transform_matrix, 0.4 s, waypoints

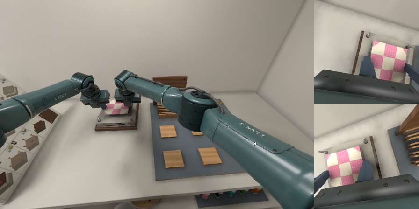R 682 5 74, 42 -1 -91, -16 -98 -6, 0. L 698 136 74, 41 -12 -90, -14 -99 7, 0. Base. Head -12 38. Camera 114 -17 510, 77 -16 -61, -20 -98 0
right matrix: 0.891 -0.164 0.424 0.682 -0.175 -0.984 -0.012 0.005 0.419 -0.064 -0.906 0.074; gripper: 0.000
left matrix: 0.902 -0.138 0.409 0.698 -0.098 -0.988 -0.118 0.136 0.420 0.066 -0.905 0.074; gripper: 0.000
base: 0.000 0.000 0.000
head: -0.201 0.660

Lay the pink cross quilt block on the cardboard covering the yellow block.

right matrix: 0.890 -0.152 0.429 0.680 -0.174 -0.985 0.013 0.014 0.421 -0.086 -0.903 0.073
left matrix: 0.901 -0.153 0.405 0.696 -0.103 -0.985 -0.141 0.125 0.421 0.085 -0.903 0.072
head: -0.200 0.659
